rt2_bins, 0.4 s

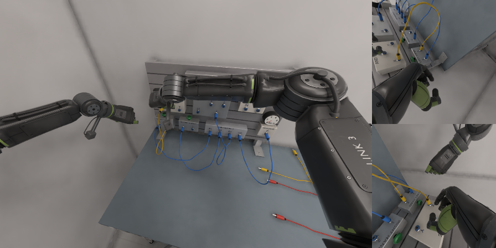R 586 94 1142, 69 -22 -69, 23 97 -8, 12, tips 17 28 107, 17 67 108, 7 43 74, -10 41 66, -21 40 59. L 603 302 1050, 67 33 -67, -13 93 34, 11, tips 17 -29 107, 18 -65 108, 7 -44 74, -10 -40 66, -22 -39 59. Base. Head 0 40. Camera 110 3 1446, 76 0 -65, 0 -100 0

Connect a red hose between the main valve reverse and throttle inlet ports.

0 89 86 144 129 131 99 221 128 128 128 128 128 128 128 128 128 128 128 128 128 128 128 107 110 154 118 125 156 227 128 128 128 128 128 128 128 128 128 128 128 128 128 128 128 128 128 128 128 128
